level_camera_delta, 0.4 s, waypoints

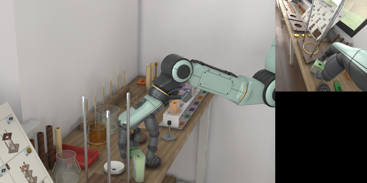R 8 608 1109, 4 99 -13, -96 0 -29, 27, tips 19 24 149, 20 88 150, 8 52 89, -13 48 80. Base. Camera 681, 0 35 94, 100 -1 0

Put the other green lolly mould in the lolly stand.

R500500501500500500493t500505500i500494500m500500500r500500500 B500500500
